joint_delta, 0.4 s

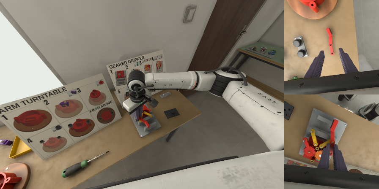R joints 76 21 -89 101 -104 89 47, 410 -38 85, 0 1 -100, -54 84 0, 11. L joints 64 110 -99 67 -67 64 55, 132 757 79, 0 0 -100, -97 -25 0, 47. Torso joints 402. Base. Head -10 49. Camera 147 -14 568, 65 -12 -75, -17 -98 0

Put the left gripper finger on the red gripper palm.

R491500493494490490492489 B500500500
